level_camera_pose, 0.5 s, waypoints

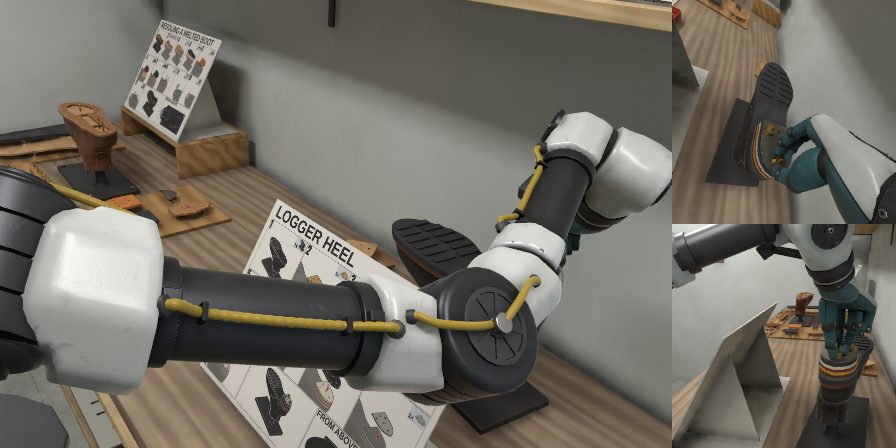R 293 420 712, 0 100 -1, -18 1 98, 11, tips 15 33 124, 24 59 125, 6 60 125, -10 43 55, -22 42 51. Base. Camera 658, 2 44 90, 100 -4 0
R573605428500600499482501598011t500500500i500500500m500500500r500500500l500500500 B500500500

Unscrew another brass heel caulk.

R573605428500600500554500584019t500496500i500504500m500504500r500498502l500499502
